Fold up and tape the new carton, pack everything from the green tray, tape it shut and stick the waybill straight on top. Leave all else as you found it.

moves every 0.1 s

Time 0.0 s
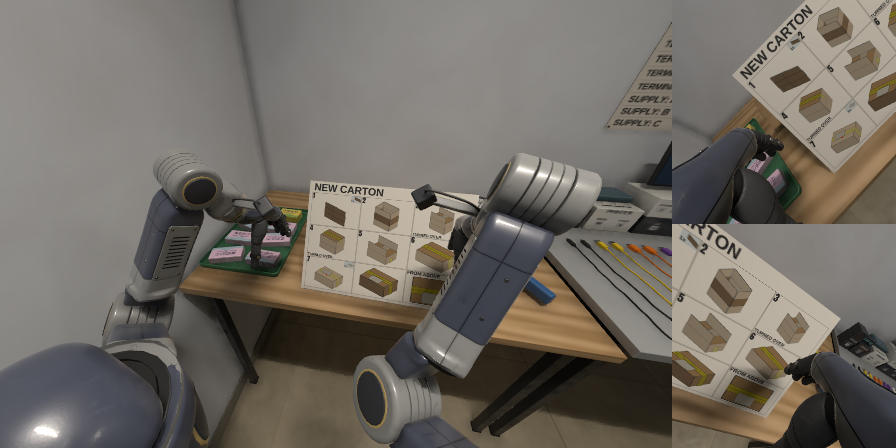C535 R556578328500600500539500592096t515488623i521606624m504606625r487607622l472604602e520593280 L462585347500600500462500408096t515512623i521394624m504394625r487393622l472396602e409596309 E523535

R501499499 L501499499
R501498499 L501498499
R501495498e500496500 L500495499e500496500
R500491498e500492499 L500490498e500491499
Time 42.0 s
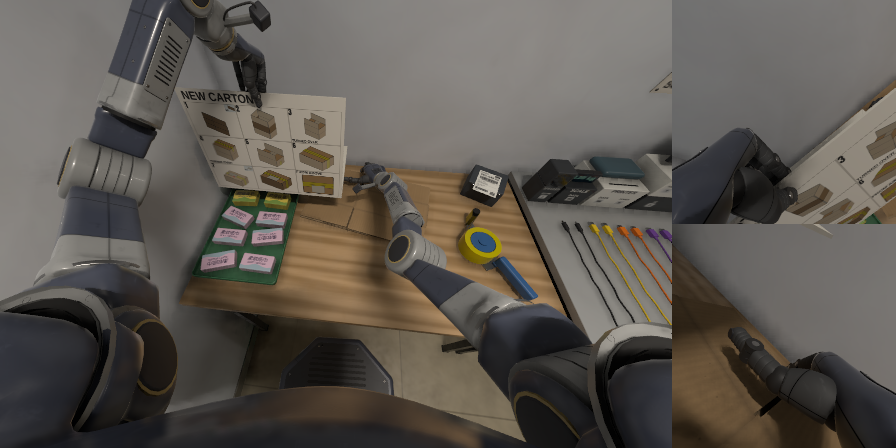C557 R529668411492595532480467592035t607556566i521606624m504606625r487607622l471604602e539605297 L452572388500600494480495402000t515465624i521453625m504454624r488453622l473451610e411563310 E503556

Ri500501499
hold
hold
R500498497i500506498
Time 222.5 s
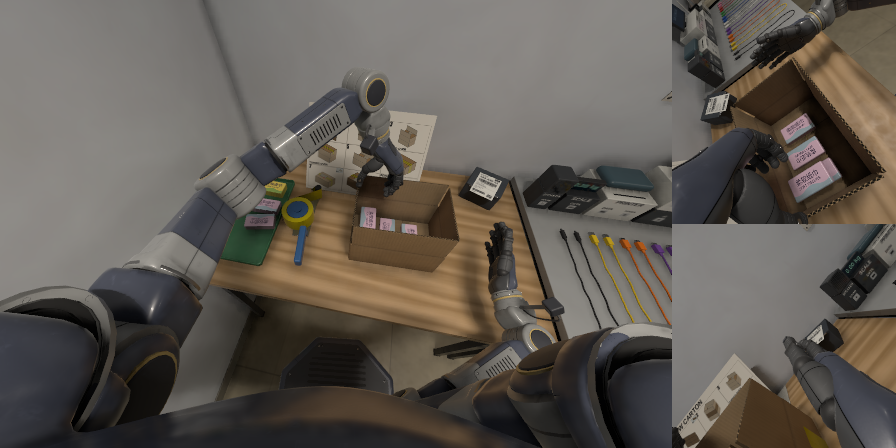C557 R586626321435499576576500565029t555604575i526643596m505653602r482645597l460623585e530629230 L521609352471596500404471507062t515492625i521415626m504415625r487415621l473412609e449577319 E503556

L449499504503478497500e448518491
L444500505504475496500e446519486
L440502505504473496500
L437502506504471497500
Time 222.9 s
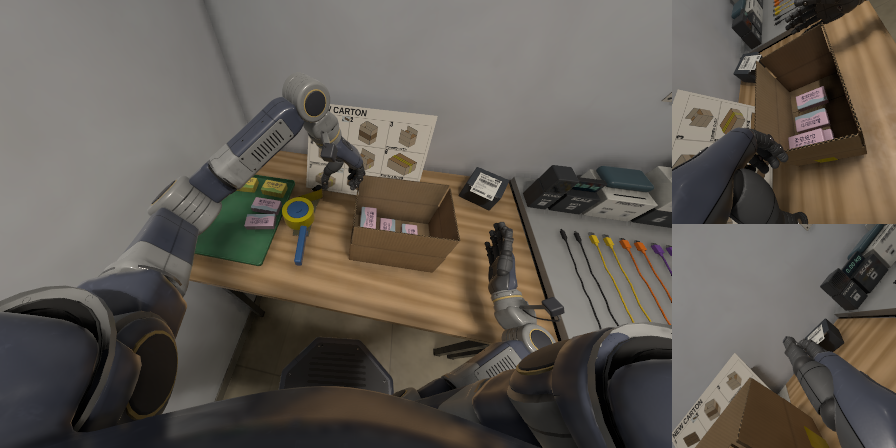C557 R586626321435500576576500565029t555604575i526643596m505653602r482645597l460623585e530629230 L497610354478597496407478469062t515492625i521415626m504415625r487415621l473412609e426586312 E503556

L434502506504470497500
L433503505504469496500e457519466
L432506505504468496500
L431509504504468496500
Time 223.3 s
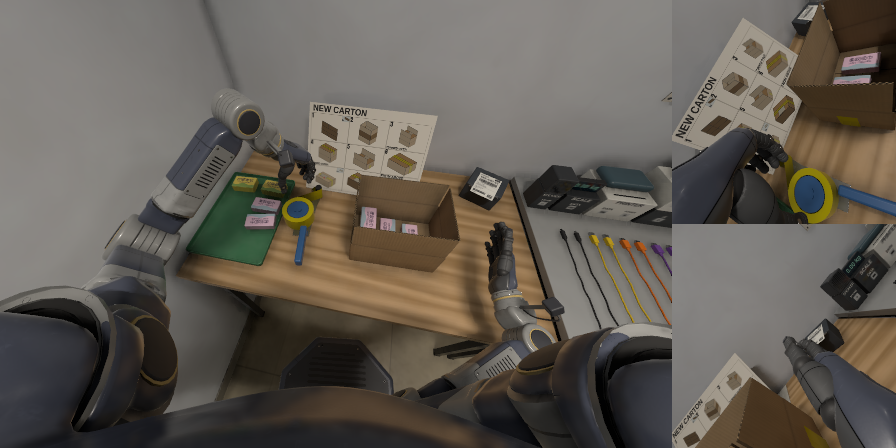C557 R586626321435500576576500565029t555604575i526643596m505653602r482645597l460623585e530629230 L468612356487599494431486429062t515492625i521415626m504415625r487415621l473412609e407595297 E503556

L434515505504469496500
L439522505504469497500e486524459
L447529504504470497500
L455535504504472497500
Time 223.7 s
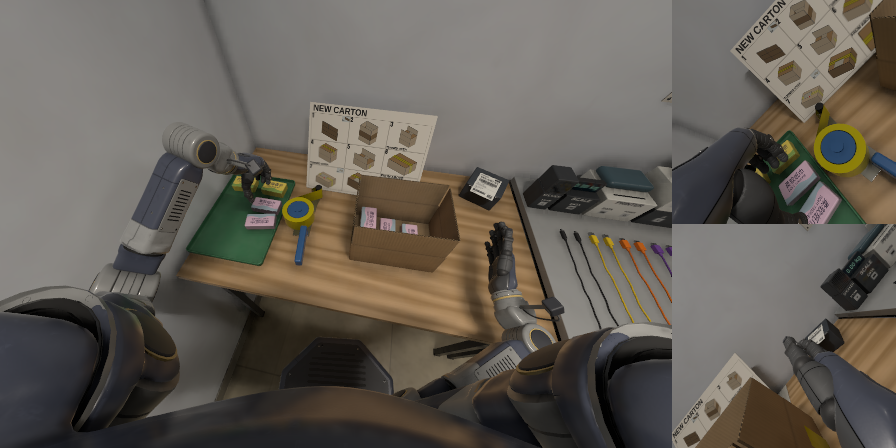C556 R586626321435500576576500565029t555604575i526643596m505653602r482645597l460623585e531629230 L441621358496600496472495404062t515492625i521415626m504415625r487415621l473412609e401607278 E503556

L466540502504475497500
L477543501503479498500
L488541501502487499500e516519478
L495537500e512513484
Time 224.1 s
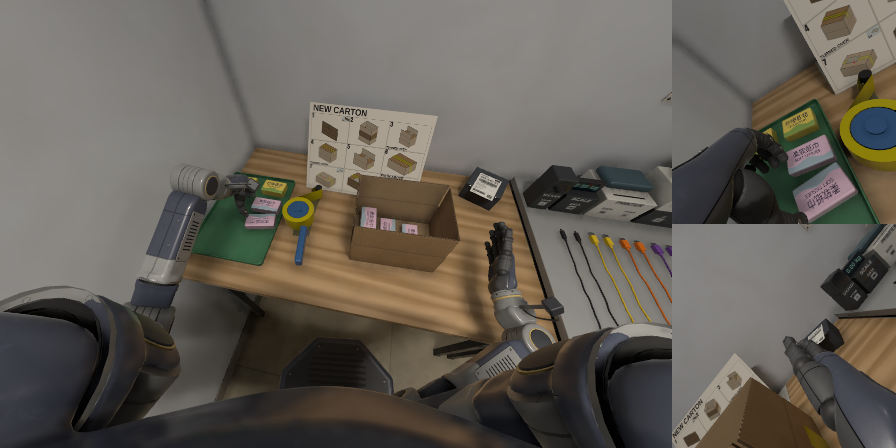C556 R586626321435500576576500565029t555604575i526643596m505653602r482645597l460623585e530629230 L430639359501600500503500400062t515492625i521415626m504415625r487415621l473412609e408619265 E503556

L499525499e508508490
L501510499500500501500
hold
hold
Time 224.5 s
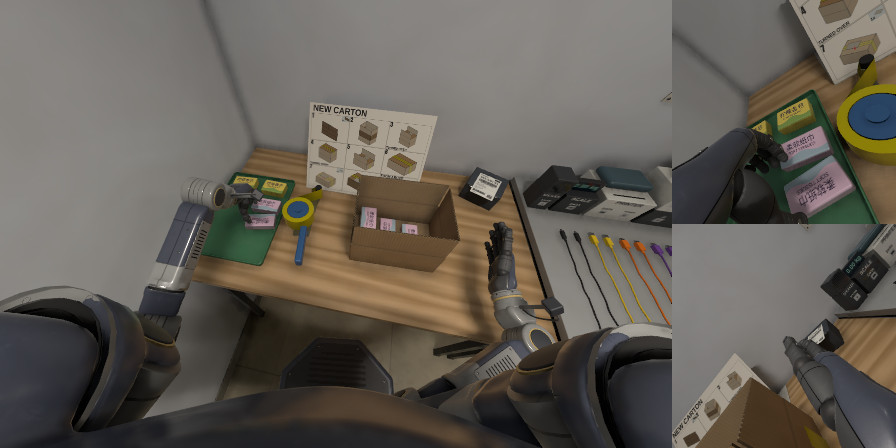C556 R586626321435500576576500565029t555604575i526643596m505653602r482645597l460623585e530629230 L430646359500600500503500400062t515492625i521415626m504415625r487415621l473412609e410621262 E503556

L501510500t500501500i500499500m500498500r500498500l500499500
L501521501
L500527500i500499500
L500527499
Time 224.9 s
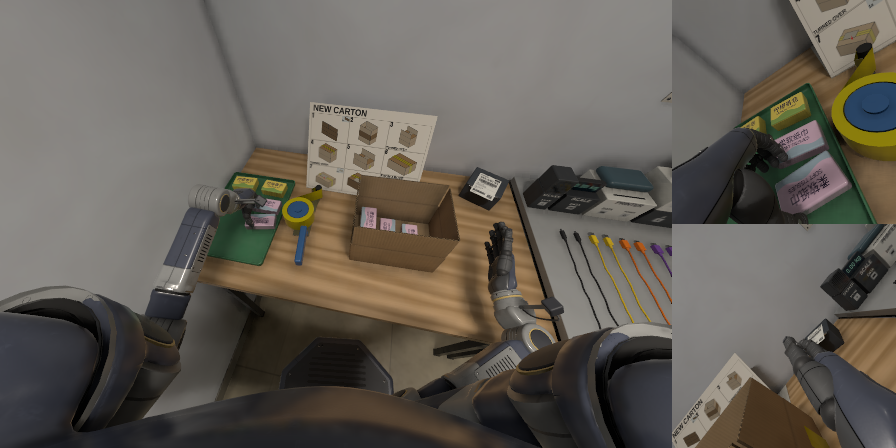C556 R586626321435500576576500565029t555604575i526643596m505653602r482645597l460623585e530629230 L430654360500600500503500400064t515493625i521414626m504413625r487413621l473411609e413623260 E503556

L501523499
L500517500
L500509500
L500503499
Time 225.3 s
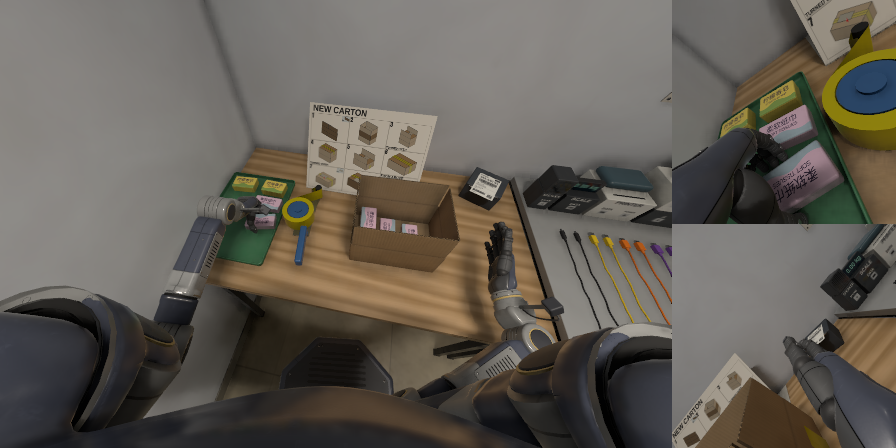C556 R586626321435500576576500565029t555604575i526643596m505653602r482645597l460623585e530629230 L430662360500600500503500400064t515493625i521414626m504413625r487413621l473411609e415625259 E503556

hold
hold
Lt500497500i500503500m500504500r500505500l500504500
Lt500490500i500511500m500512500r500512500l500512500
Lt500490500m500512500r500512500
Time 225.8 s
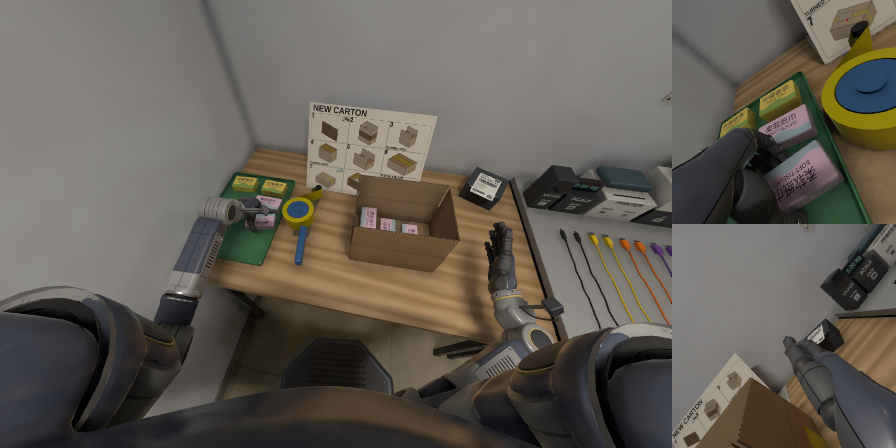C556 R586626321435500576576500565029t555604575i526643596m505653602r482645597l460623585e530629230 L430662360500600500503500400057t515490625i521417626m504417625r487418621l473416610e415625258 E503556

Lt500491500i500504500m500505500r500505500l499503500
Lt500501500i500501500l499504500
Lt501485498i500508499m500503499r501501500
Lt502469492i500518496m500509497r501504500
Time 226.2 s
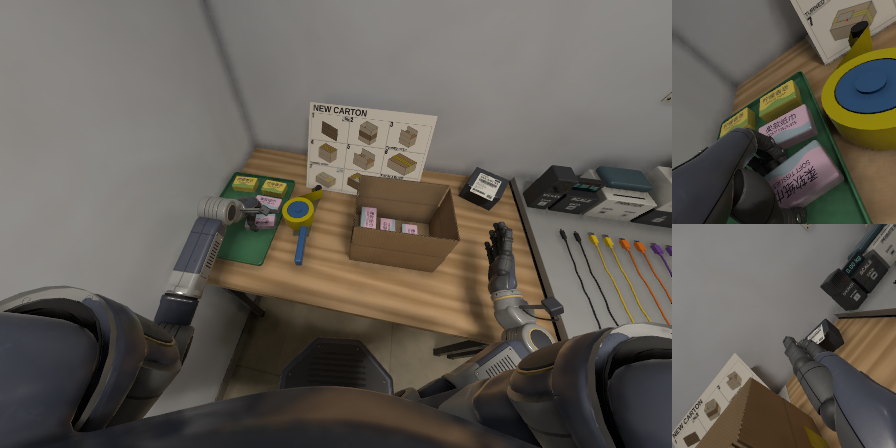C556 R586626321435500576576500565029t555604575i526643596m505653602r482645597l460623585e530629230 L430662360500600500503500400049t515486625i521422626m504422625r487423621l472424609e415625258 E503556

Lt503458486i499523494m500512496r501505499
Lt503460487m500511497r500506499
Li499525494m500514497l500504500
Lt501464488i500524494m501513497
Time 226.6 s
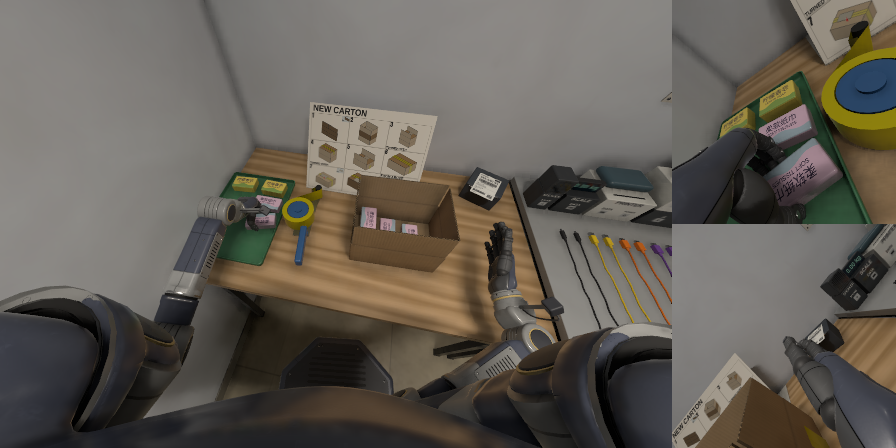C556 R586626321435500576576500565029t555604575i526643596m505653602r482645597l460623585e530629230 L430662360500600500503500400046t517483625i520423625m503423625r487424621l472426609e415625258 E503556

L500497499t500468491i500521496m501512498r501504500
L500493499t499474494i500517497m501509498e495497502
L500488499t498478496i500515498m500508499r500503500e493496503
L500483499t498481497i500513498m500507499
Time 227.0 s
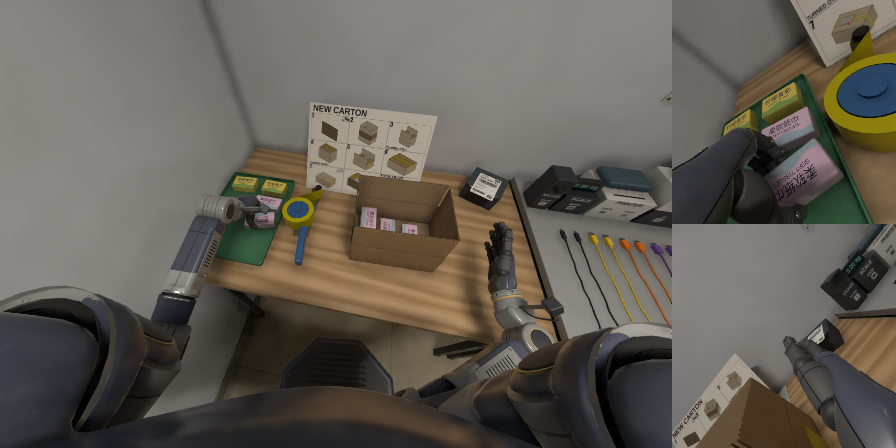C556 R586626321435500576576500565029t555604575i526643596m505653602r482645597l460623585e530629230 L430659360500600500503500400046t516485625i521423626m504423625r488424622l472429609e414624259 E503556

L500474499t498484497i500511498m500506499r500502499
L502465499500502500500t499485498i500509499m501505499
L505456499500507500500t499484498
L510451498499512500500t500477496i500512498m500506499r500502500e478480520
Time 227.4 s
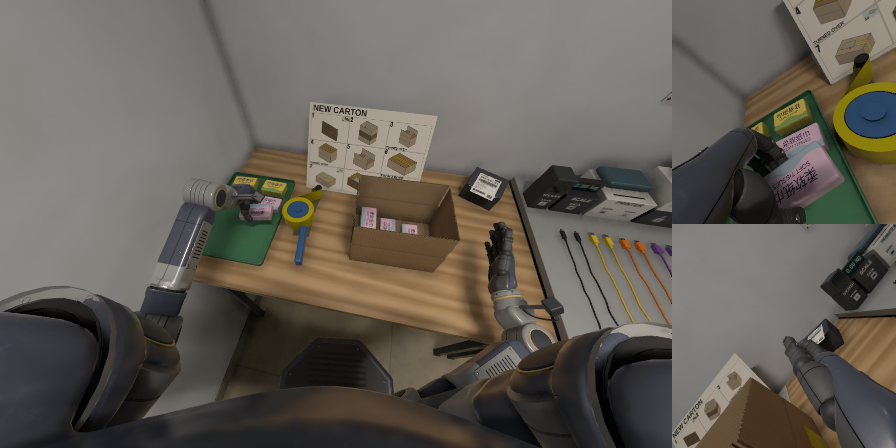C556 R586626321435500576576500565029t555604575i526643596m505653602r482645597l460623585e530629230 L430645360500600500499500400047t515486625i521424626m504424626r487424621l472429609e409620263 E503556

L520448497499518500500t501473494i500513497m500507498e477475525
L530447496499523500500i500514497e481472530
L543451495499526500500m500508498r500503500e488472535
L553457494499528500500t501475495e496472539
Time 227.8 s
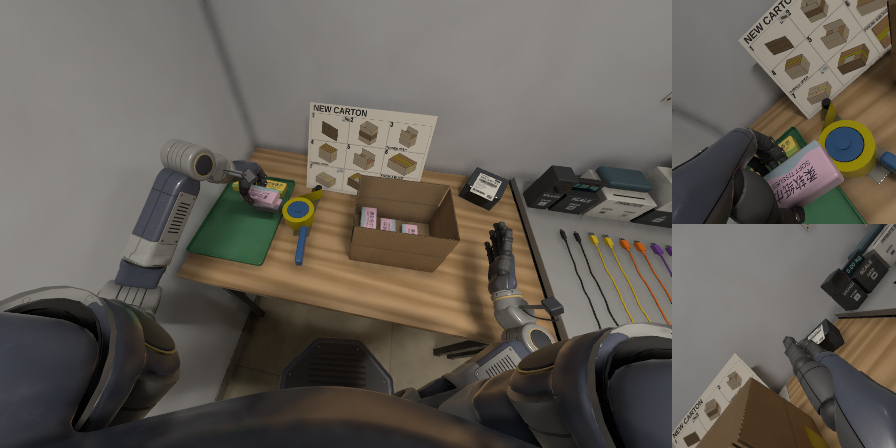C556 R586626321435500576576500565029t555604575i526643596m505653602r482645597l460623585e531629230 L443622359499600499466499406046t515485624i521424626m504424625r487423622l472429609e401608276 E503556

L562466493499529500500e505475541
L567475492499529500500e514477541
L571482492499529500500
L574487492499529500500
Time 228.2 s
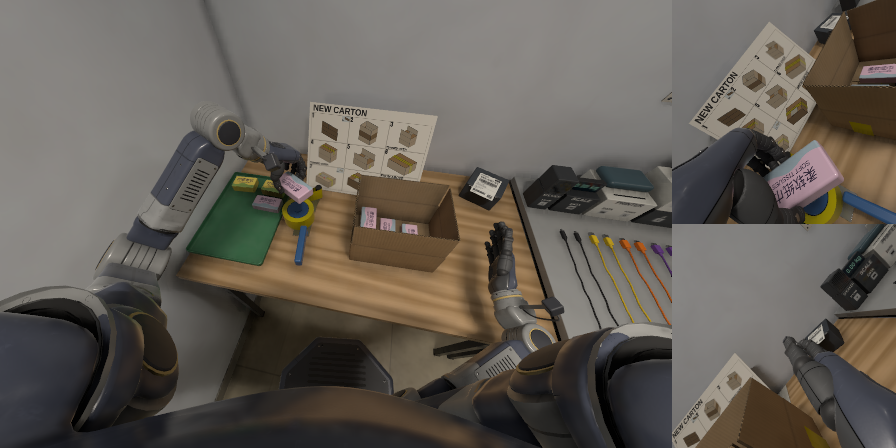C557 R586626321435500576576500565029t555604575i526643596m505653602r482645597l460623585e530629230 L472610356498600498429497430046t515485624i521424626m504424625r487423622l472429609e406598294 E503556

L574492491499529500500
L573496491499529500500e540482534
L570498492499527500500e544482530
L567499492499526499500e548483525
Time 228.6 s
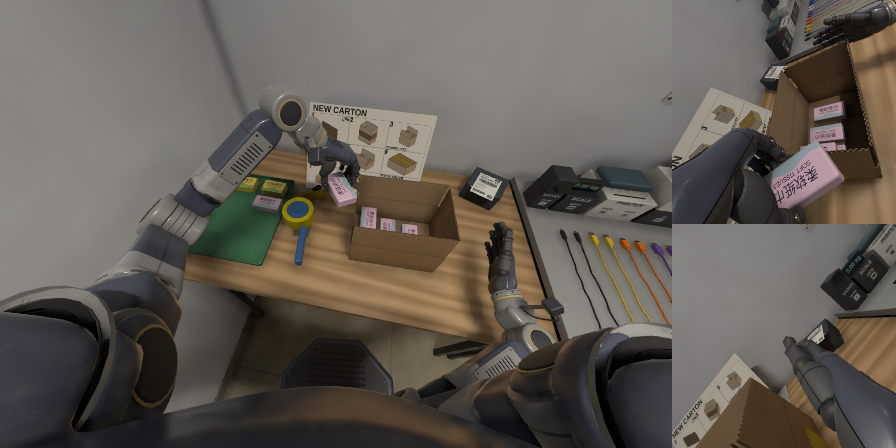C557 R586626321435500576576500565029t555604575i526643596m505653602r482645597l460623585e530629230 L504608353495600497406495467046t515485624i522424626m504424625r487424622l472429609e424590310 E503556

L563500492499525499500t502476495r500504499e550484520
L558499492500523500500e551484515
L552499493500521500500e549483510
L546500494499518499500e546484506
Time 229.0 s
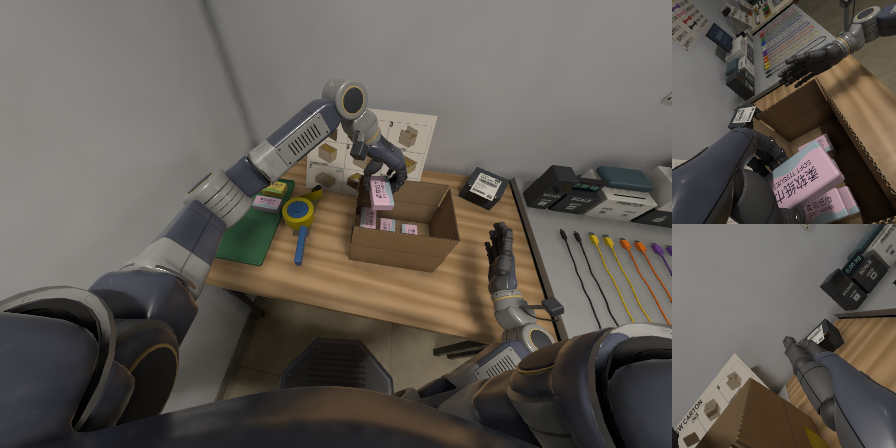C557 R586626321435500576576500565029t555604575i526643596m505653602r482645597l460623585e530629230 L530608350494600497400494503046t515485624i522424626m504424625r487424621l472429609e446582317 E503556

L539500495500511499500e538487502
L531500495501505499500
L517500497
L504499499500500500500
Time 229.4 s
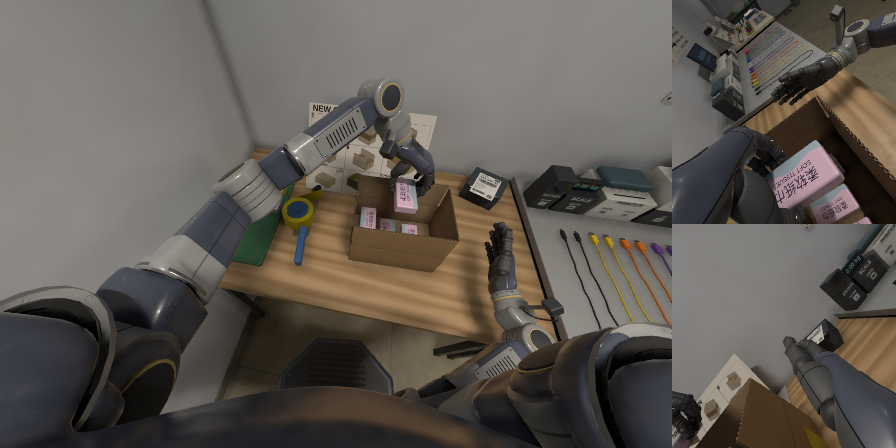C557 R586626321435500576576500565029t555604575i526643596m505653602r482645597l460623585e530629230 L544609348494600498401495514046t515485624i522424626m504424625r487424621l472429609e459578318 E503556

hold
hold
hold
hold
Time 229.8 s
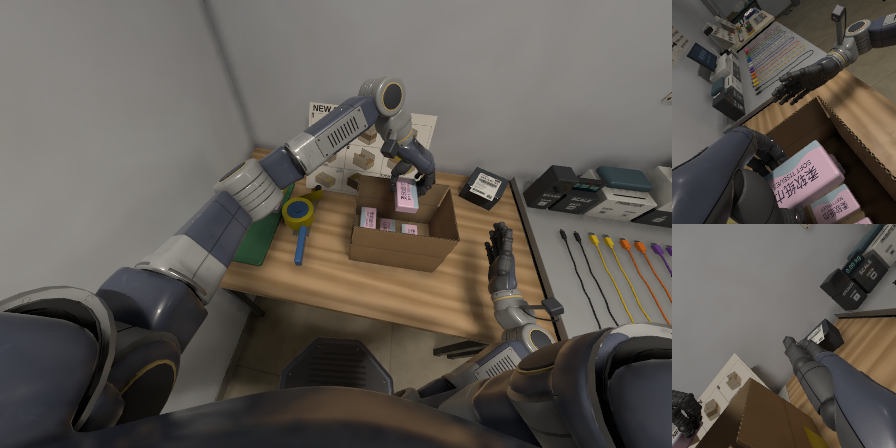C557 R586626321435500576576500565029t555604575i526643596m505653602r482645597l460623585e530629230 L544608349494600497401494514046t515485624i522424626m504424625r487424621l472429609e460577318 E503556

L498500498
L497500498
hold
hold
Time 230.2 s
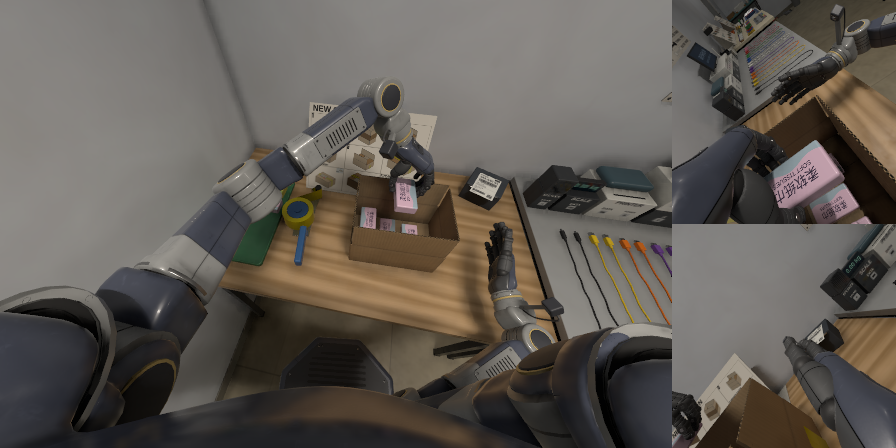C557 R586626321435500576576500565029t555604575i526643596m505653602r482645597l460623585e530629230 L544609348494600497401494514046t515485624i522424626m504424625r487424621l472429609e459578318 E503556

hold
L499512499
L499526499
L499540500
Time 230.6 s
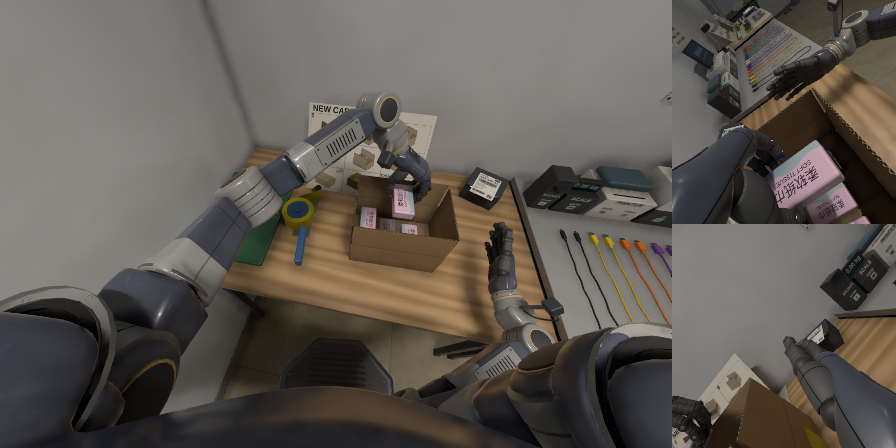C557 R586626321435500576576500565029t555604575i526643596m505653602r482645597l460623585e530629230 L544616349494600497401494514046t515485624i522424626m504424625r487424621l472429609e459581317 E503556

L499549500
L500555499e500523491
L501555499e502520491
L500548499e504518490
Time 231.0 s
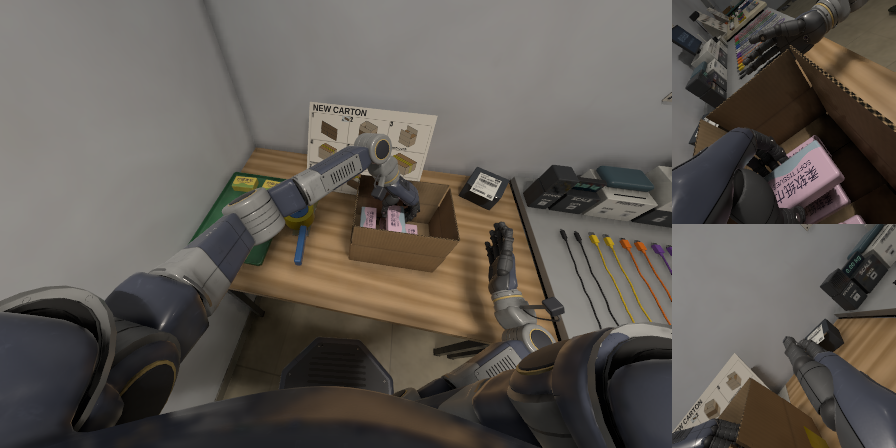C557 R586626321435500576576500565029t555604575i526643596m505653602r482645597l460623585e530629230 L544640349494600497401494514046t515485624i522424626m504424625r487424621l472429609e459591313 E503556

L499539498e504514492
L499530498
L498522499
L498515499
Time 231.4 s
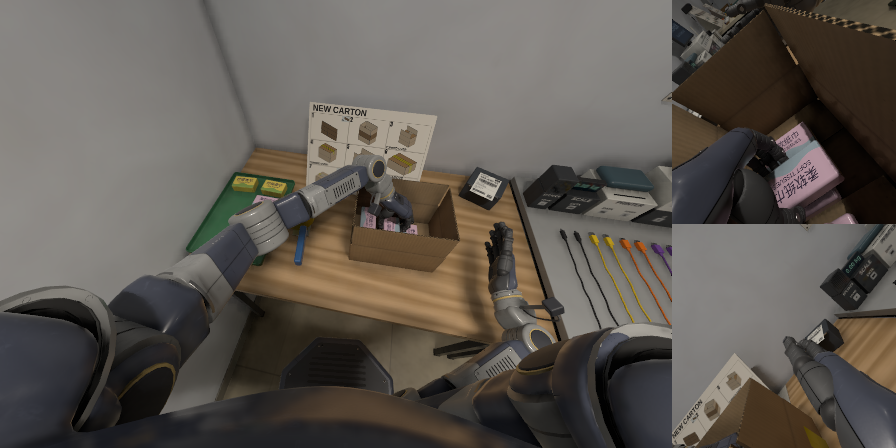C557 R586626321435500576576500565029t555604575i526643596m505653602r482645597l460623585e530629230 L544653348494600497401494514046t515485624i522424626m504424625r487424621l472429609e461596310 E503556

L499510499
L499505499
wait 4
Lt500488498i499507499m501504499r500502500
Lt500499500i500501500m500501500r500501500
Lt500501500i500498500m500498500r500498500l500498500
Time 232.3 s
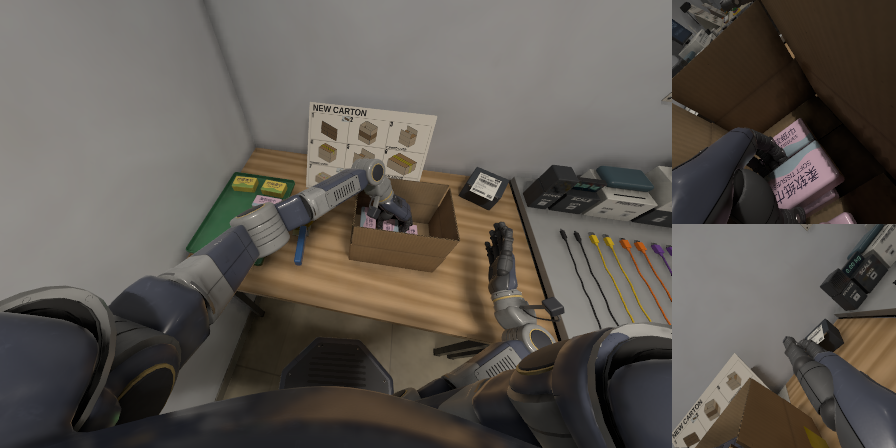C557 R586626321435500576576500565029t555604575i526643596m505653602r482645597l460623585e530629230 L544655349494600497401494514049t515487624i521424626m504424626r487424622l472429609e461597309 E503556

Lt500502500i500497500m500497500r500497500l500497500
Lt500503500i500496500m500496500r500495500l500495500
Lt500507500i500492500m500492500r500492500l500488500
Lt500504500r500493500l500486500
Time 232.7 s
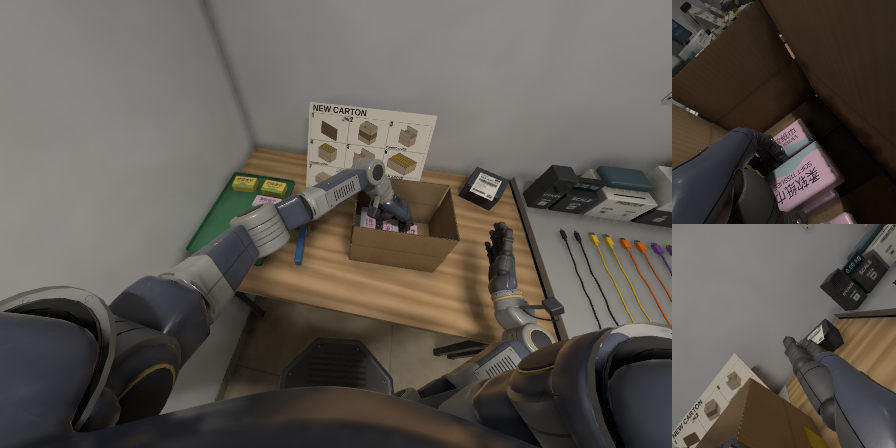C557 R586626321435500576576500565029t555604575i526643596m505653602r482645597l460623585e530629230 L544655349494600497401494514060t515492624i521417626m504417626r487417622l472419610e461597309 E503556

Li500496500
Lt500499500
hold
L499498499r501499500
L499495499
L499487499
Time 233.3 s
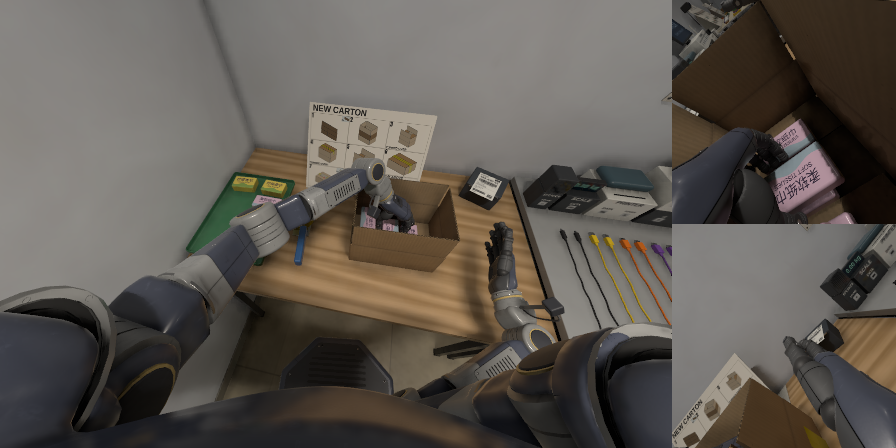C557 R586626321435500576576500565029t555604575i526643596m505653602r482645597l460623585e530629230 L543654349494600497401494514062t515492624i521415626m504414626r488414622l472412609e461597309 E503556

L500476498
L499464498
L497453499
L497446500e494478512
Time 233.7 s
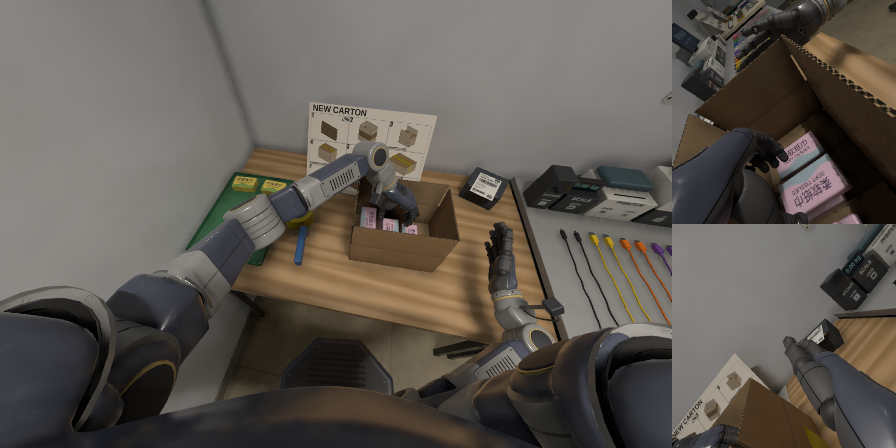C557 R586626321435500576576500565029t555604575i526643596m505653602r482645597l460623585e530629230 L543639348494600498401494514062t515492624i521415626m504414626r488414622l472412609e458593312 E503556

L498443499e497474512
L499445498e500475510
L500449498e502476508
L492461500500499500500
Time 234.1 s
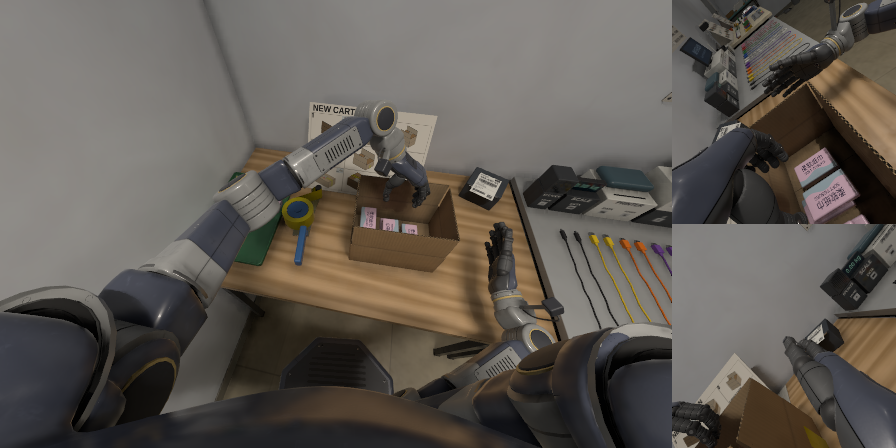C557 R586626321435500576576500565029t555604575i526643596m505653602r482645597l460623585e530629230 L543616348494600498401495514062t515492624i521415626m504414626r488414622l472412609e457582317 E503556

L479478504500498500500
L466492509500493500500
L457497512501487499500
L449499513501482499500
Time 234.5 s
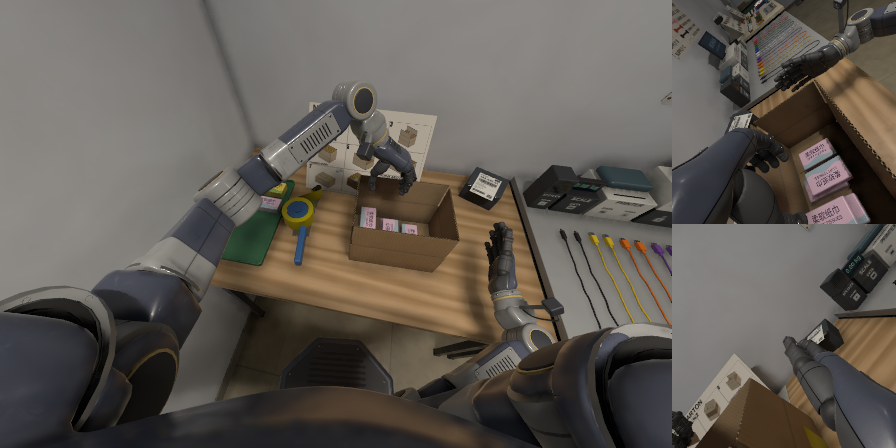C557 R586626321435500576576500565029t555604575i526643596m505653602r482645597l460623585e530629230 L530610352495600498400495503062t515492624i521415626m504414626r488414622l472412609e446583317 E503556

L443500514501478499500e450514489
L439500515501476498500e449514485
L435499517502475498500e452515480
L432500518502474499500e456514477
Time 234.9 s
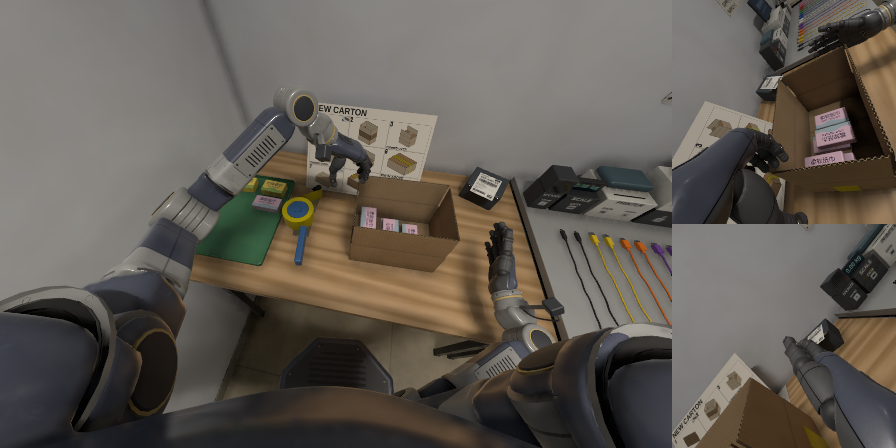C557 R586626321435500576576500565029t555604575i526643596m505653602r482645597l460623585e530629230 L503610359499600499406498467062t515492624i521415626m504414626r488414622l472412609e424590310 E503556

L430501519502473499500e460512474
L428503519502472499500e465513472
L427506519502472499500e470513471
L429512518501472499500e476514471
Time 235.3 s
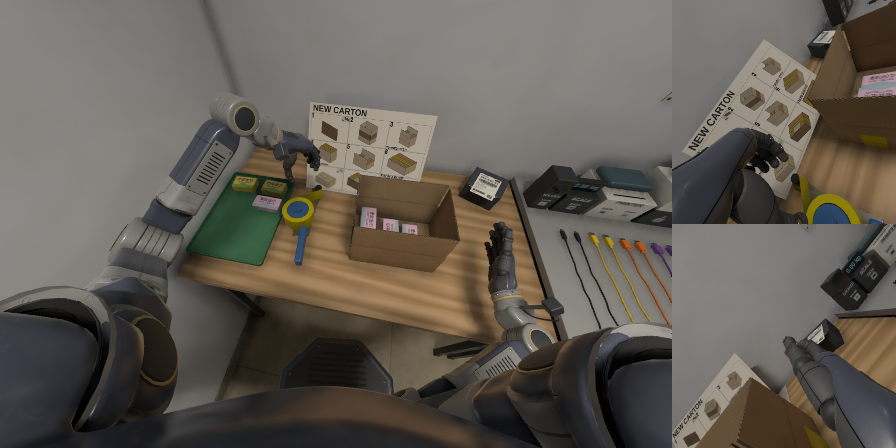C557 R586626321435500576576500565029t555604575i526643596m505653602r482645597l460623585e530629230 L472611367501600502428502431062t515492624i521415626m504414626r488414622l472412609e408596297 E503556

L433517516502472499500e482516471
L439525515502474499500e489518472
L447534514502475499500e496520474
L458542512502477499500
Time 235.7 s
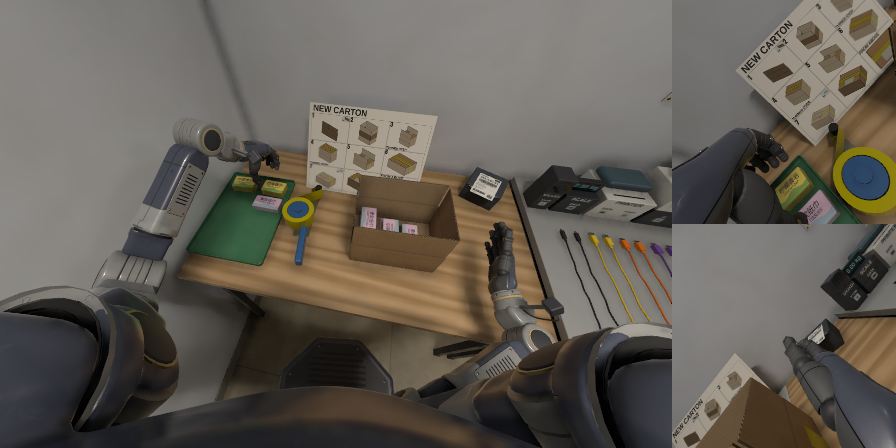C557 R586626321435500576576500565029t555604575i526643596m505653602r482645597l460623585e531629230 L444623374502600505462505408062t515492624i521415626m504414626r488414622l472412609e403605284 E503556

L471547508502481500500
L483547504501487500500
L493543501
L498531500
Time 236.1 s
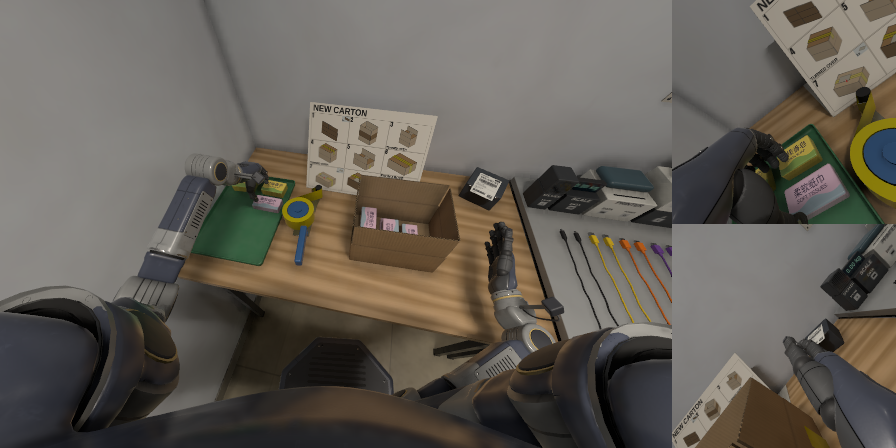C557 R586626321435500576576500565029t555604575i526643596m505653602r482645597l460623585e530629230 L435643377502600507481507402062t515492624i521415626m504414626r488414622l472412609e408614276 E503556

L500514499500500501500
L501503499
hold
hold
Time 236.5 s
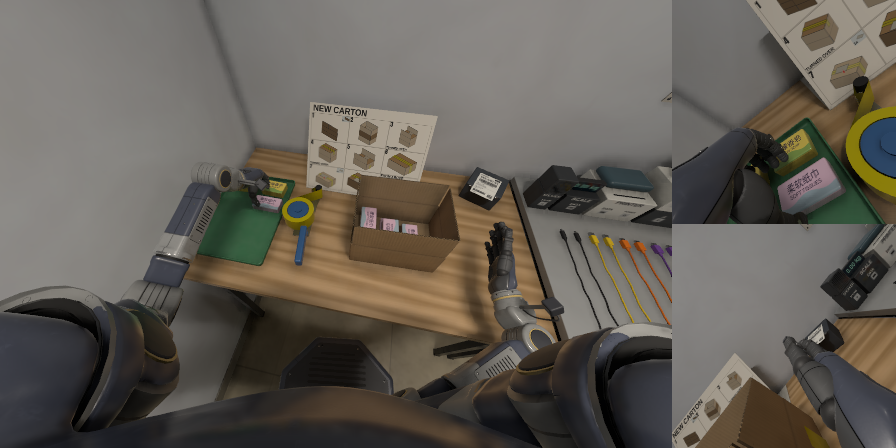C557 R586626321435500576576500565029t555604575i526643596m505653602r482645597l460623585e530629230 L435647377501600507481507402062t515492624i521415626m504414626r488414622l472412609e409615275 E503556

hold
hold
L501498500
hold
L501499499
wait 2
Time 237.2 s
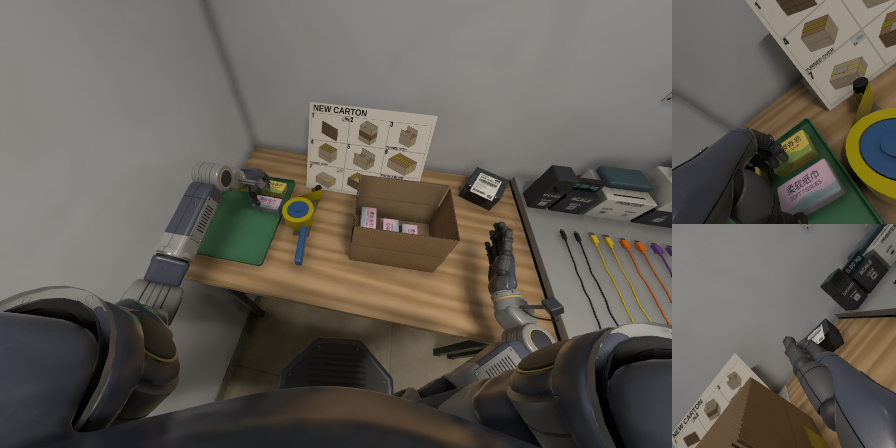C557 R586626321435500576576500565029t555604575i526643596m505653602r482645597l460623585e530629230 L435646377501600507481507402062t515492624i521415626m504414626r488414622l472412609e409615275 E503556

L502509503t500502500i500498500m500498500r500498500l501498500e500499502
L503520506501501500500e502500503
L502525505
L501526501500501500500
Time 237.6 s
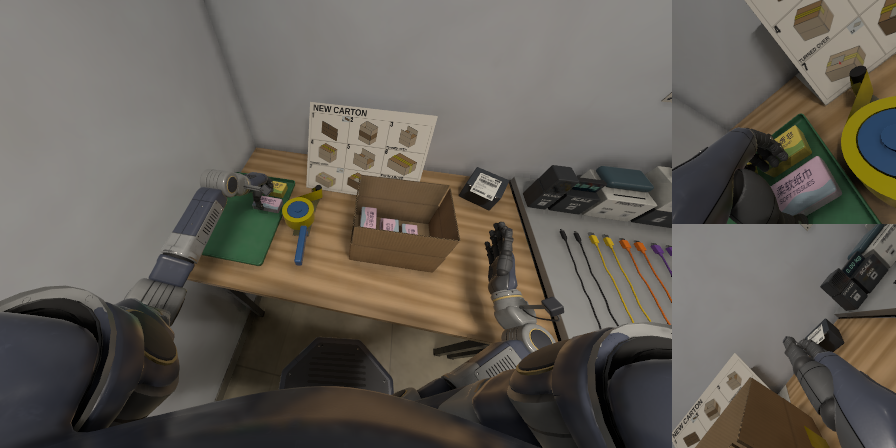C557 R586626321435500576576500565029t555604575i526643596m505653602r482645597l460623585e530629230 L436655379501600507480507402066t515494624i521413626m504413626r488412622l473410609e410615276 E503556

L500522499
L500517498
L500509498
L500506498m500499500
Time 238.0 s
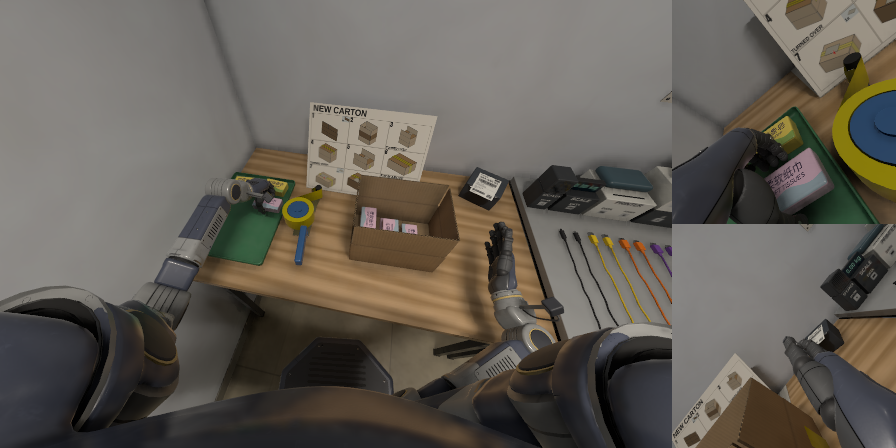C556 R586626322435499576576500565029t555604575i526643596m505653602r482645597l460623585e530629231 L435660380501600508480508402066t515494624i521413626m504412625r488412622l473410609e411617275 E503556

hold
hold
Lt500496500i500503500m500504500r500504500l500504500
Lt500488500i500511500m500512501r500512500l500512500
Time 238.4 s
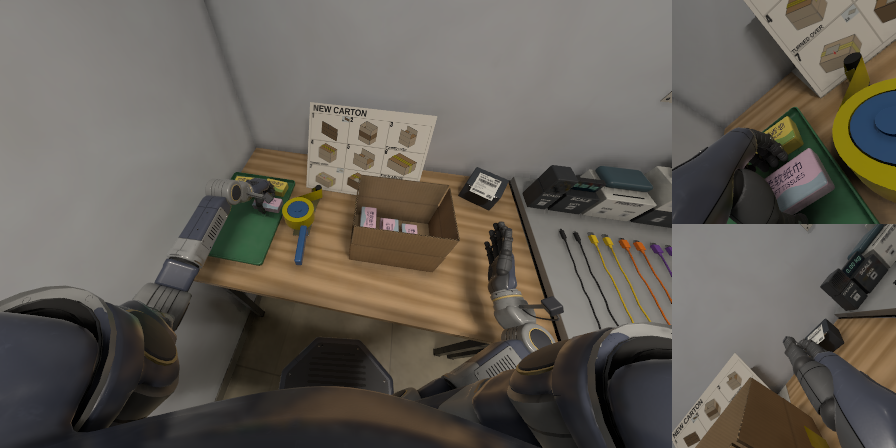C556 R586626322435500576576500565029t555604575i526643596m505653602r482645597l460623585e530629231 L435660380501600509480509403063t515492624i521414626m504413625r488414622l473413609e411617275 E503556

Lr500512500l500512500
Lt500490500i500510500m500511500r500505500l499504500
Lt501490499i499504499m500500499r500501500l500501500
Lt502473494i499511498m500502498r500503499
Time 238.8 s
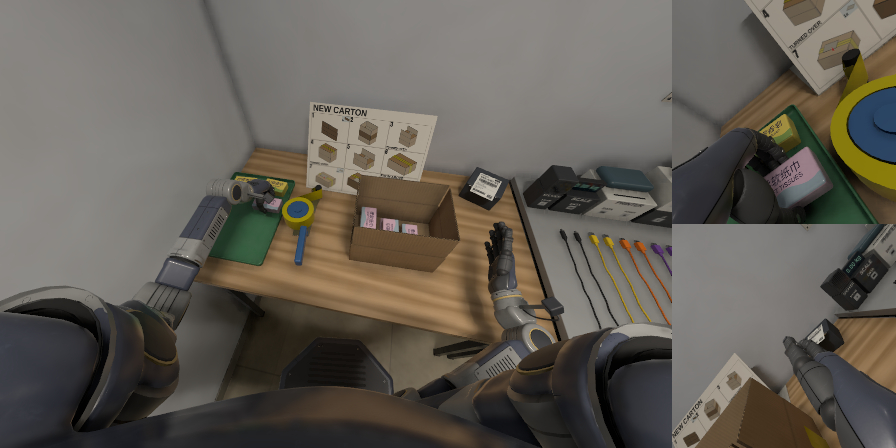C557 R586626321435500576576500565029t555604575i526643596m505653602r482645597l460623585e530629230 L436662379501600507480507402048t515485625i521422626m504421625r488422622l473421609e411617275 E503556

Lt504459487i499519496m500507498r500505499l500501500
Li500521495m501510497r500506499
Lt503459486i500526494m501514497l500504500
Lt502461486
